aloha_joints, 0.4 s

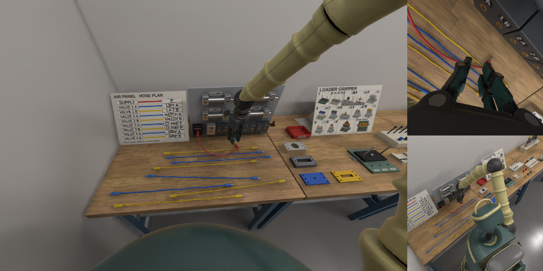R joints 144 7 19 115 -28 -33 1, 669 -102 103, 4 3 -100, 56 -83 0, 26. Torso joints 556. Head 6 43. Camera 133 7 610, 73 7 -68, 10 -100 0
[2.522, 0.121, 0.327, 2.004, -0.494, -0.575, 0.022, 0.23, 0.556, 0.098, 0.751]

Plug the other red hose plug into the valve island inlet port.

[2.490, 0.186, 0.283, 2.004, -0.569, -0.564, -0.099, 0.23, 0.556, 0.096, 0.749]
